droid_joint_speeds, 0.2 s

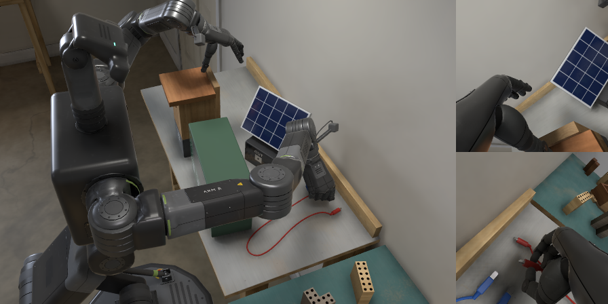R joints 89 1 -105 57 -111 93 -41, 587 -45 47, 9 14 -99, 22 -97 -11, 2, tips 18 34 106, 18 57 108, 6 44 67, -10 41 60, -21 40 54. L joints 84 69 -43 131 73 -105 54, 386 307 316, 6 8 -99, -99 -8 -7, 96, tips 15 12 123, 21 -106 124, 4 -106 125, -13 -107 122, -28 -104 102. Torso joints 290. Base. Camera 92 -760 1049, 20 68 -71, 96 -28 0

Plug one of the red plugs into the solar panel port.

[0.04, 0.34, 0.25, 0.46, 0.25, -0.07, -0.05, 1.00, 0.000, 0.000, 0.000, 0.000, 0.000, 0.000, 0.000, 0.000, 0.000, 0.000, 0.000, 0.000, 0.000, 0.000, 0.000, 0.00, 0.01, 0.00, -0.01, 0.00, 0.00, -0.01, 0.00, 0.000, 0.000, 0.000, 0.000, 0.000, 0.000, 0.000, 0.000, 0.000, 0.000, 0.000, 0.000, 0.000, 0.000, 0.000, -0.002, 0.000, 0.000, 0.00]
